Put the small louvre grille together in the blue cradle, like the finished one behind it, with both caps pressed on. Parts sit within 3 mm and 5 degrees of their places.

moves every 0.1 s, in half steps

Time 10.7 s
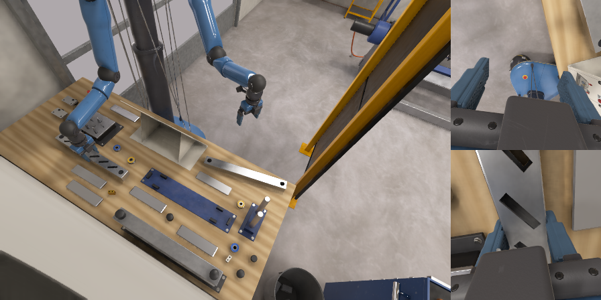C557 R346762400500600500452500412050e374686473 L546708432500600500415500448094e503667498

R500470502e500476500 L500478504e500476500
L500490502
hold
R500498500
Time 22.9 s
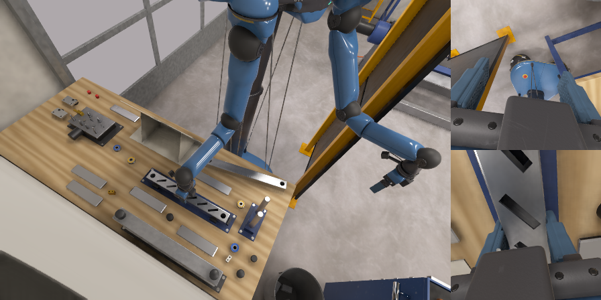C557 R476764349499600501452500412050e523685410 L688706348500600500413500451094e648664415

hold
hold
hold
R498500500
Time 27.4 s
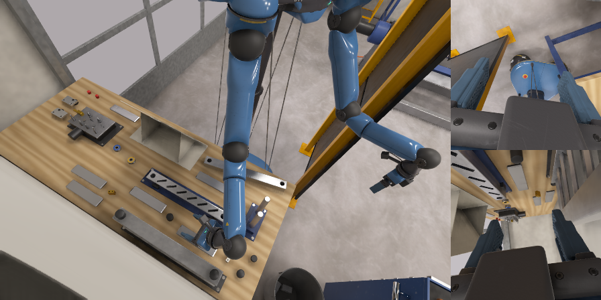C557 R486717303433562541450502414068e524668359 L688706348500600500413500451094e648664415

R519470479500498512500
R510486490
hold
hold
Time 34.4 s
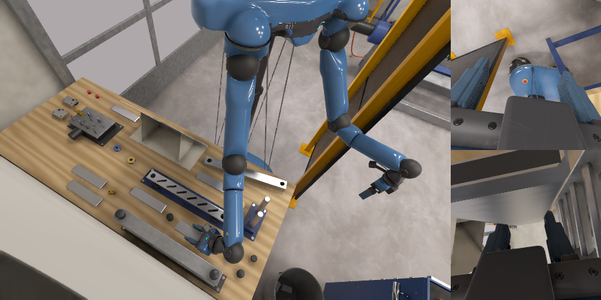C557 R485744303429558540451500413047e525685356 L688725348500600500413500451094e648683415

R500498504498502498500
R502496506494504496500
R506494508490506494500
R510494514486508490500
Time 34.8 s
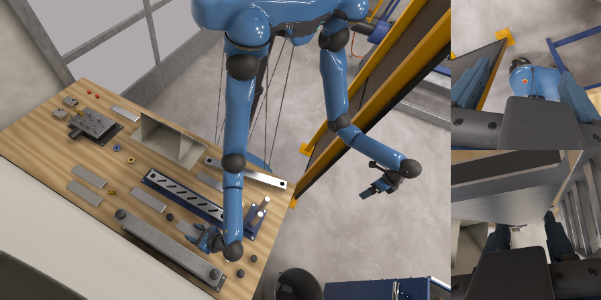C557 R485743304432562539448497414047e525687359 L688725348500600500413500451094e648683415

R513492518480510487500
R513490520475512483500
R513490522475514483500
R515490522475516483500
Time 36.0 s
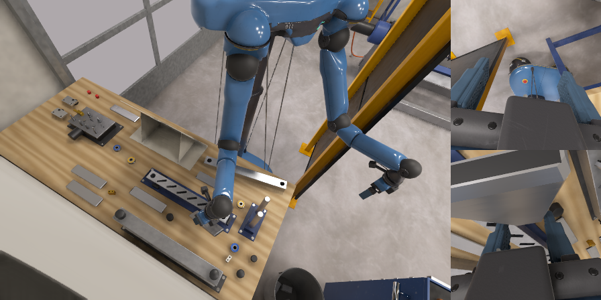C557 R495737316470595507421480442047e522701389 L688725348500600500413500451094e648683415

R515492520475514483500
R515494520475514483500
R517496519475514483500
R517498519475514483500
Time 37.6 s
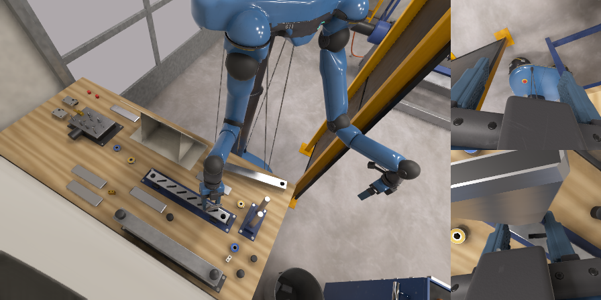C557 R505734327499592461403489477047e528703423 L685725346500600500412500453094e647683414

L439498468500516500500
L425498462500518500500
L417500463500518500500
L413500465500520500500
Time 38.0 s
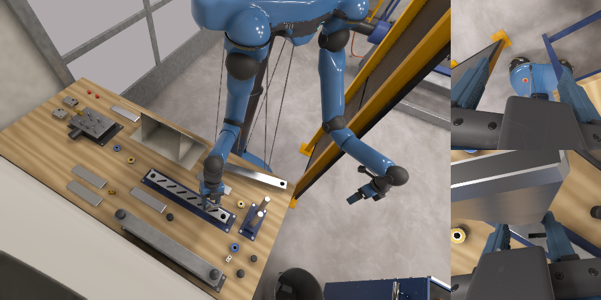C557 R505734327499592461403489477047e528703423 L669725339500600500406500465094e640684411

L413500469500520500500
L419500475500518500500
L431500478500516502500
L447498484498512502500
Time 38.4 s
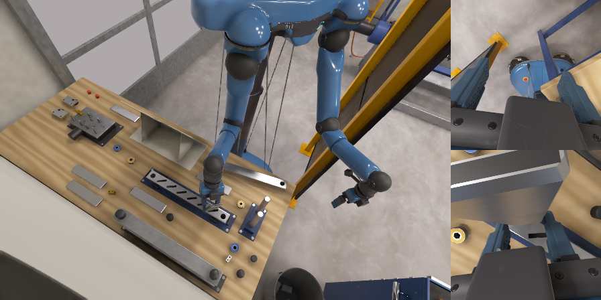C557 R505734327499592461403489477047e528703423 L651725333500600501402500479094e632683409

L464498491498508500500
L482500497
hold
hold
hold
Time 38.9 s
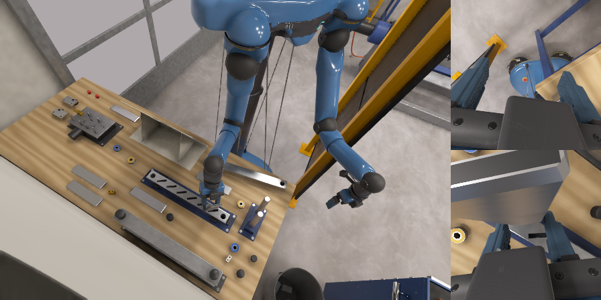C557 R505734327499592461403489477047e528703423 L647725332500600500402500482094e630684408

R498500498 B500501500
R494500494 B499503500
R492498492 B498505500
R490496492 B498507500
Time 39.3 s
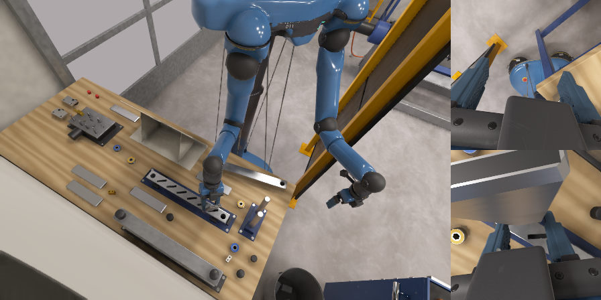C557 R504734327499592461403490477047e529703423 L647725332500600500402500482094e631684409

R488498490 B498510500
R485498484 B497511500
R483498483 B497512500
R481498481 B497513500
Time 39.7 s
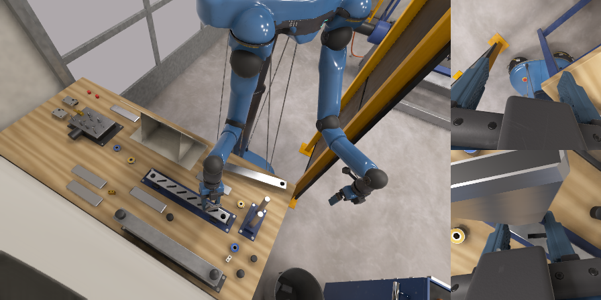C557 R504734327499592461403489477047e531704422 L651725336500600500402500482094e635684413

R479498479 B496514500
R479498479 B496515500
R477498481 B496515500
R479498481 B496515500
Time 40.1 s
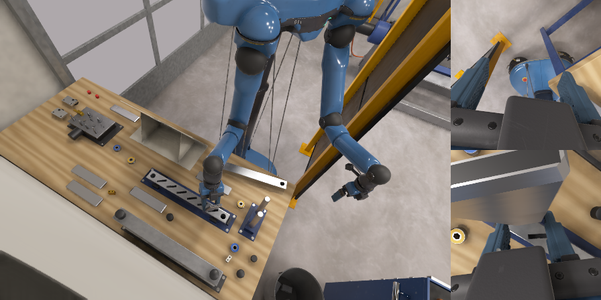C557 R504734327499592461403490476047e534704421 L656725340500600500402500482094e640684417

R479498481 B496514500
R481500481 B496513500
R483500483 B497512500
R483498485 B497511500
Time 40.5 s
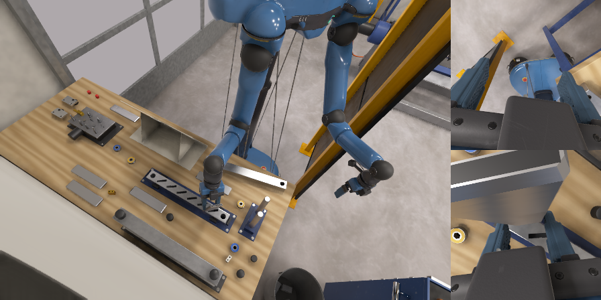C557 R505734327499592461403489476047e536704420 L660725345500600500402500482094e644684422

R486498486 B498509500
R490500490 B498507500
R492500492 B499505500
B499503500
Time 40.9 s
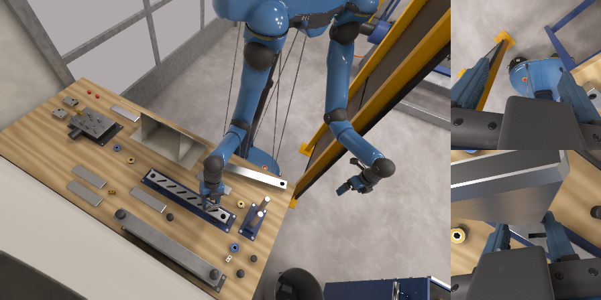C557 R505734327499592461403489477047e537704420 L663725347500600500402500482094e646684424

hold
hold
R500500502498502498500
R502502506494504496500
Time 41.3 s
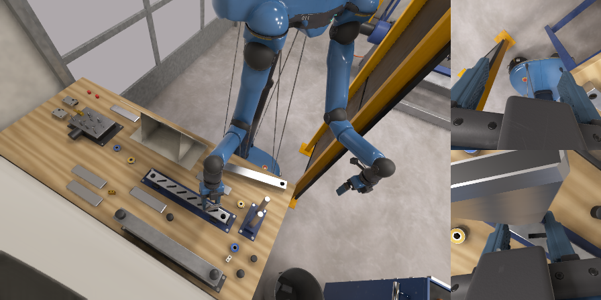C557 R505734327499592461403490477047e537704420 L663725347500600500402500482094e647684424

R506502508490504494500
R508502510488506492500
R508504514484508491500
R508506514482508489500
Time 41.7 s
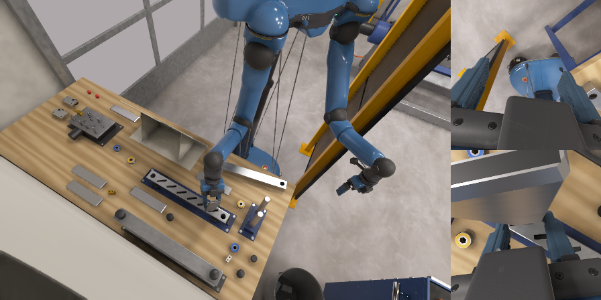C557 R506735329502588452402493483047e540704427 L663725347500600500402500482094e647684424

R508512512484508489500
R506514512488508490500
R504514510490506494500
R504512506494504496500
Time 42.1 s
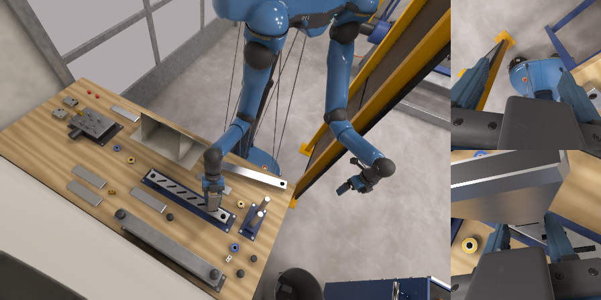C557 R508738332505582443401498488047e544704434 L663725347500600500402500482094e647684424

R502506502496502498500
hold
R500500502
hold
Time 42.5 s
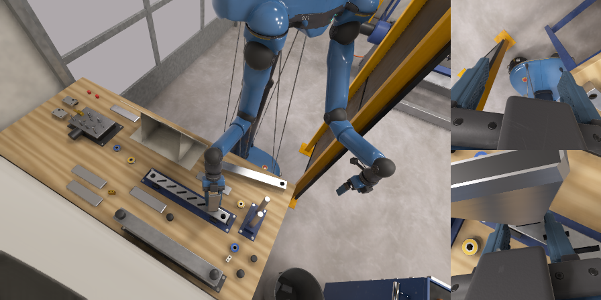C557 R508739332506581442401499489047e545704435 L663725347500600500402500482094e647684424

hold
R500498500
hold
R502500502502500498500
R502504502
R502510500
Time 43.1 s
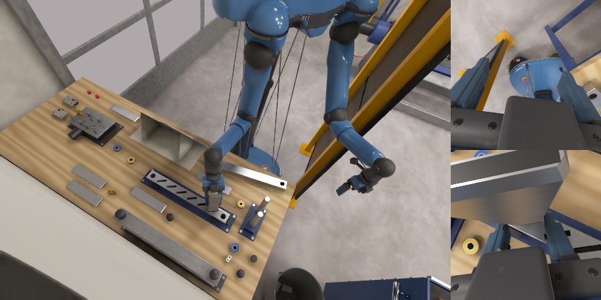C557 R508740332506582442401500489047e545704434 L663725347500600500402500482094e647684424

R500514500
R500514500
R500512500
hold
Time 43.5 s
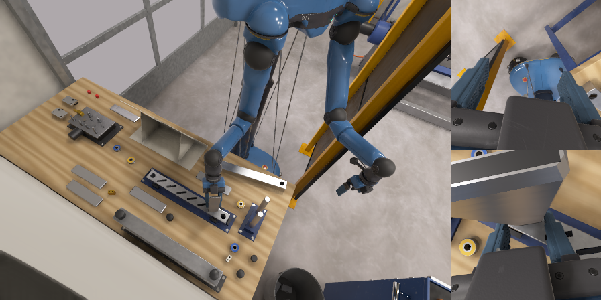C557 R508743332506582443401500489047e545704435 L663725347500600500402500482094e647684424

hold
hold
hold
R500506500
R500514500
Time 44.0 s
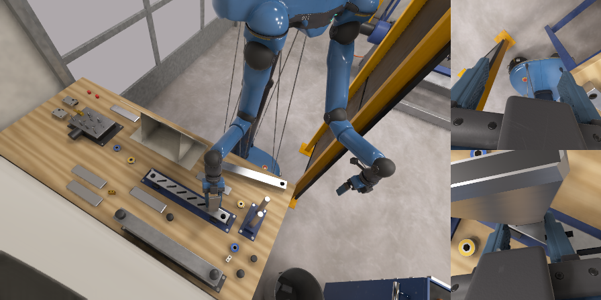C557 R508744332506582443401500489047e545704435 L663725347500600500402500482094e647684424

R500518500
R500520500
R500520500
R500520500
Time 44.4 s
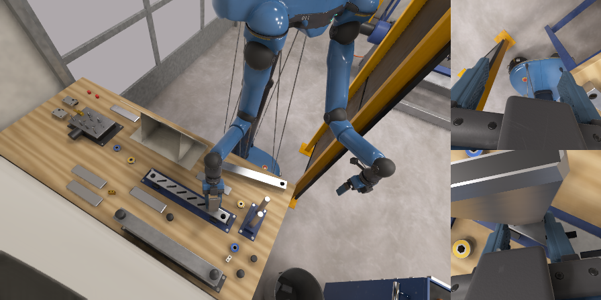C557 R508749332506582443401500489047e545704435 L663725347500600500402500482094e647684424

R500516500
R500510500
R500508500
R500506502
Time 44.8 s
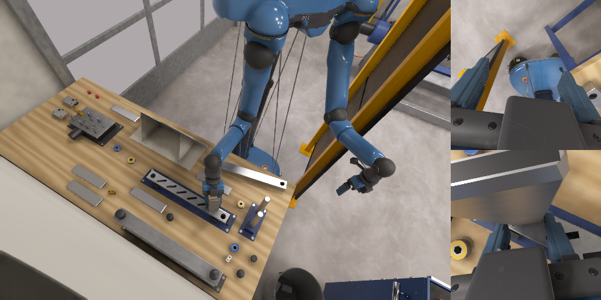C557 R508751332506581442401500489047e545703435 L663725348500600500402500482094e647684424

hold
hold
hold
R500502500502500500515
R500498500502500500517
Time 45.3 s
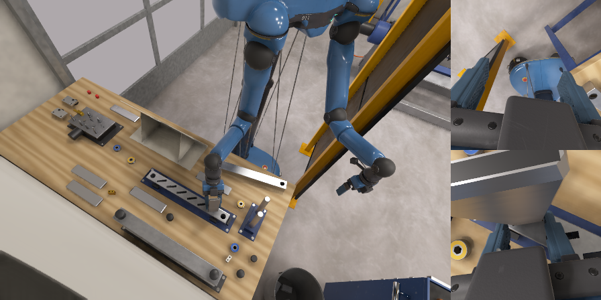C557 R508751332506581442401500489047e545703435 L663725348500600500402500482094e647684424

hold
hold
hold
hold
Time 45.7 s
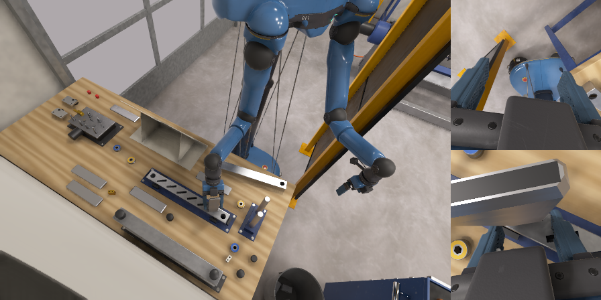C557 R508751332506582443401500489064e545704435 L663725347500600500402500482094e647684424

hold
R498494510504498500500
R495490520510498502500
R489486528516500503500
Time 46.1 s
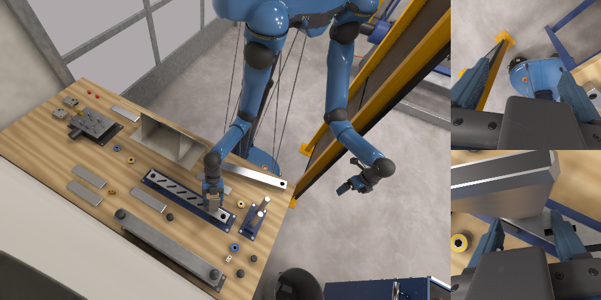C557 R508749335506585447401500488064e545703435 L663725347500600500402500482094e647684424

R481482533522498507500
R469486529524492511500
R455492522524488513500
R444496514525486515500
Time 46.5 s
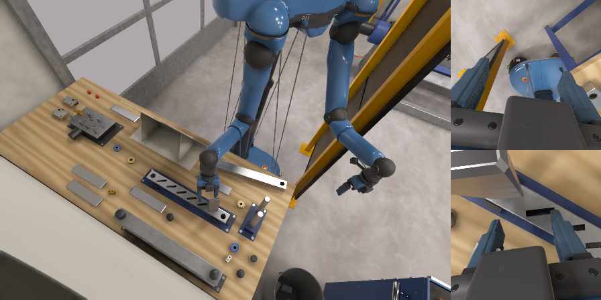C557 R500747341501593463402494481064e543704431 L663725348500600500402500482094e647684424

R438498510527486517500
R436500508527486517500
R438498508525484517500
R438498508523484517500
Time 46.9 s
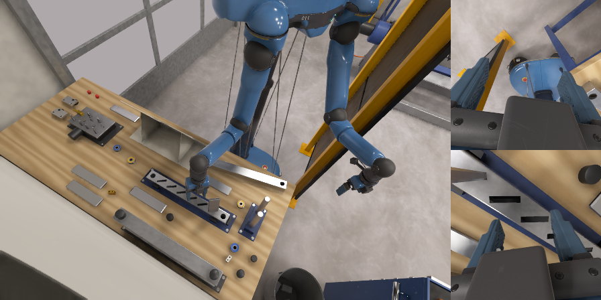C557 R486747343492598481406487468064e536704420 L663725347500600500402500482094e647684424

R438498508523486517500
R440496508525486517500
R444496508525484517500
R446496506525484517500
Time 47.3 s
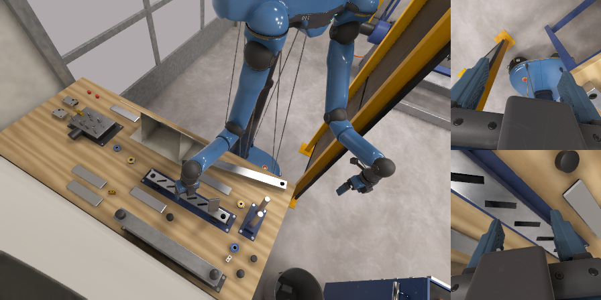C557 R473746345482598498413483454064e530702412 L663725347500600500402500482094e647684424

R446496506525484517500
R448494506523484517500
R448494506523486517500
R446494506523486517500
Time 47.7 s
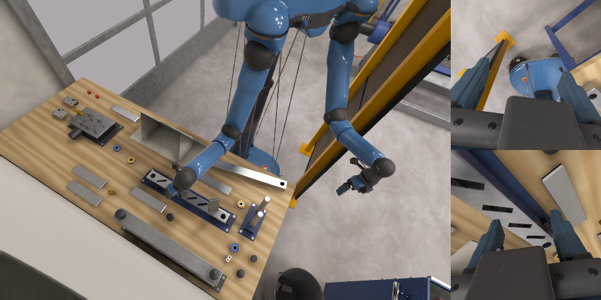C557 R461745346469594513421482441064e525700405 L663725347500600500402500482094e647684424

R446494506525484517500
R446494508525484517500
R446492506523484519500
R444492506523486519500
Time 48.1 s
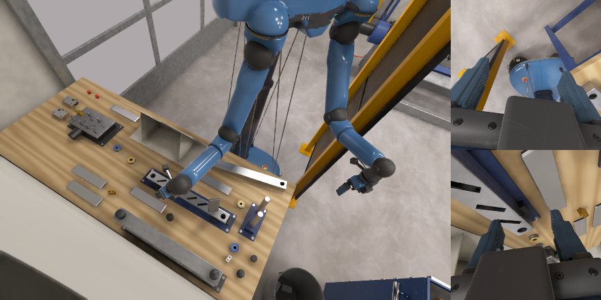C557 R449744348455586525431484429064e521697400 L663725347500600500402500482094e647684424

R442490504525486517500
R440490504525486517500
R440490502523486517500
R438490500523486517500
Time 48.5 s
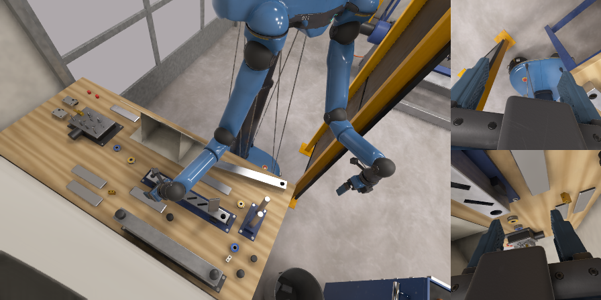C557 R435742349441573535441491420064e517694394 L663725347500600500402500482094e647684424

R438490500525486517500
R444492502523486517500
R452492502519488515500
R464492501514492512500
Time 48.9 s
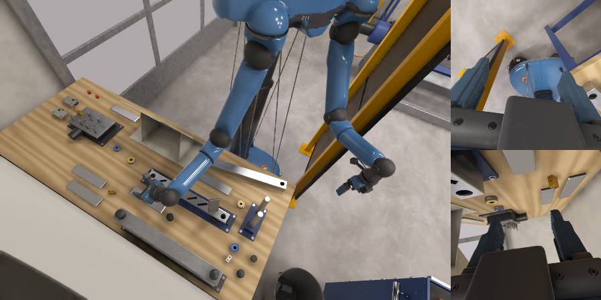C557 R423740349430560540450499414064e512690389 L663725347500600500402500482094e647684424

R476494501508494506500
R488498500504496504500
hold
hold
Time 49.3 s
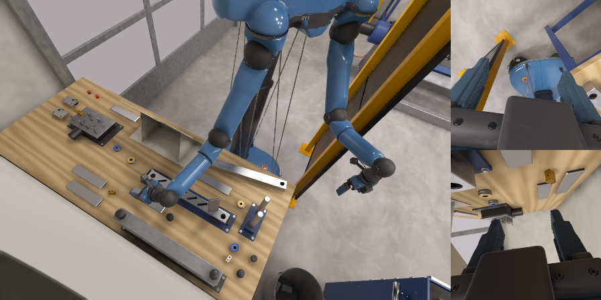C557 R421740350428557540452500413064e510689388 L663725347500600500402500482094e647684424

hold
R500508500e500510502 L500508500e500510500
R500524500e500526502 L500524500e500526500
R500540500e500538500 L500540500e500538500
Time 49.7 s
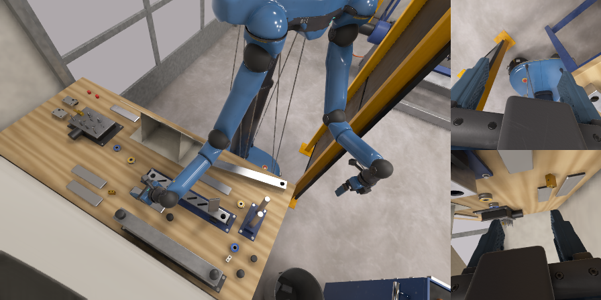C557 R421744350428557540452500413064e511692388 L663729347500600500402500482094e647686424

R500550500e500540500 L500550500e500542502
R500548500e498540498 L500550500e500542502
R500544500e500540500 L500544500e500542502
R500540500e500542500 L500540502e500542500
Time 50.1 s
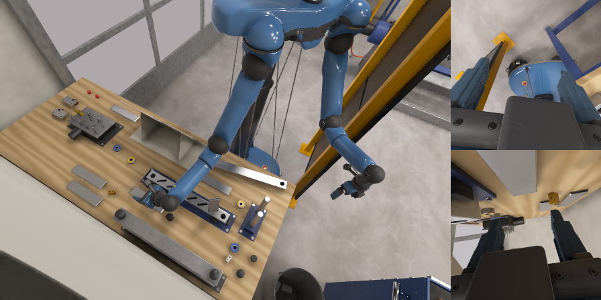C557 R421755350428557540452500413064e510701388 L663740347500600500402500482094e646696424

R500536502e500542502 L500536502e500542500
R500526500e502542504 L500528500e500538498
R500512500
hold
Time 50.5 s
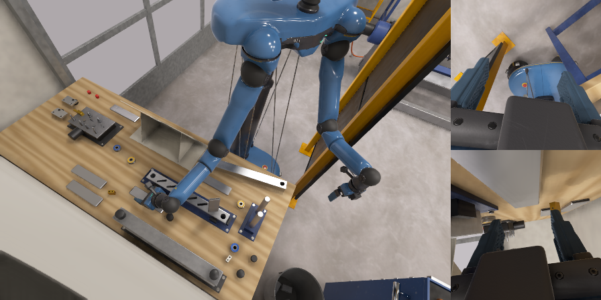C557 R421759349428557540452500413064e511709388 L663744347500600500402500482094e647703424

hold
hold
hold
R502514500500500498496
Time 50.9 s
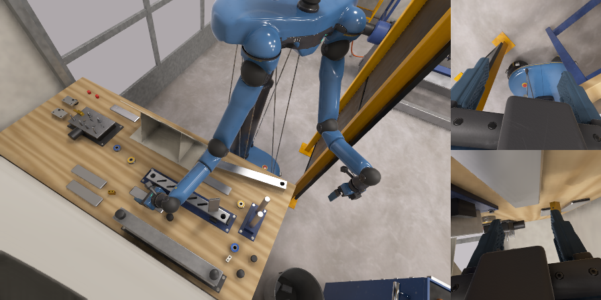C557 R421760350428557540452500413064e511708388 L663744347500600500402500482094e647703424

R502526500
R500528500
R500526500500500500506
R500520500
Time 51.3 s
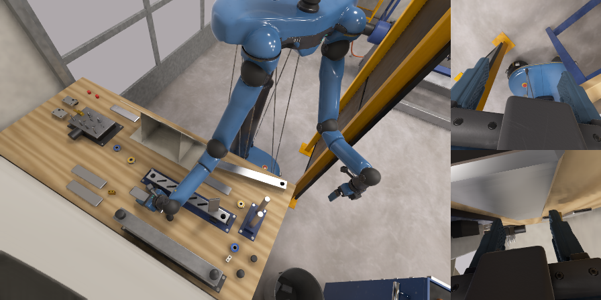C557 R421766350428557540451501413060e509707387 L663744347500600500402500482094e647703424

R500514500
R500508500
R500504500
hold
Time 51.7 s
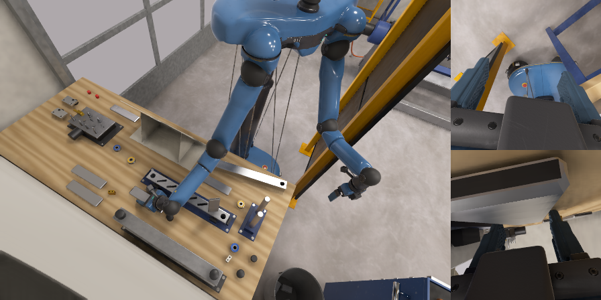C557 R421768350428557540451501413060e509706386 L663744347500600500402500482094e647703424

hold
R500500500500500500474
hold
hold
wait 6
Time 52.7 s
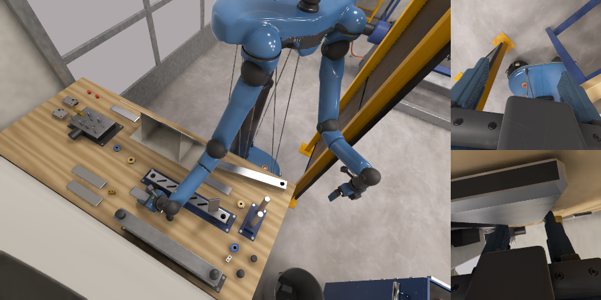C557 R421768349428557540452500413047e509706386 L663744347500600500402500482094e647703424

hold
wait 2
R500496502 L500498500
R500488502e500492502 L500488500e500490500
R500474500e500476500 L500474502e500476500
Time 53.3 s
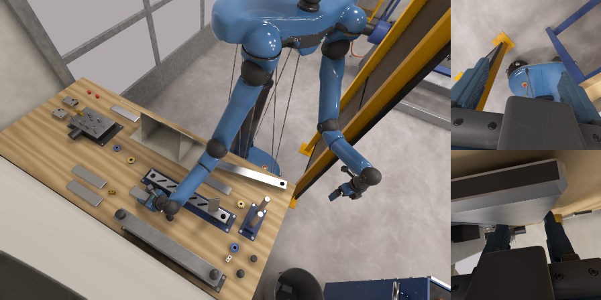C557 R421766350428557540451501413047e509706386 L663742347500600500402500482094e647702424

R500462500e500464500 L500462502e500464500
R500452500e502462502 L500454502e500460500
R500448502e502464504 L500450500e500458498
R500452502e502464504 L500452500e500458498
